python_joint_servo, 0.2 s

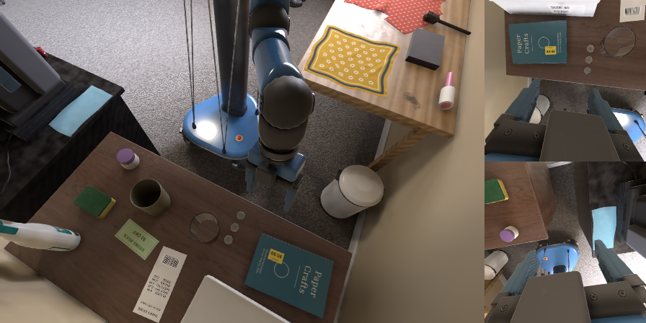R joints 0 48 64 0 -113 0, 683 -216 1144, 0 0 -100, 0 -100 0, 94. L joints 27 34 79 0 -95 -34, 624 493 1093, 27 14 -95, -9 -98 -17, 81. Torso joints 830. Camera 790 501 1566, -39 -18 -90, -46 89 2
right.servo_j([0.000, 0.842, 1.123, -0.001, -1.965, 0.000])
right.gripper.move(0.094)
left.servo_j([0.473, 0.599, 1.374, 0.001, -1.660, -0.588])
left.gripper.move(0.081)
torso.move(0.830)

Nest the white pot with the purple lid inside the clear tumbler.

right.servo_j([0.000, 0.841, 1.125, 0.000, -1.966, 0.000])
left.servo_j([0.393, 0.545, 1.419, 0.010, -1.603, -0.528])
left.gripper.move(0.078)
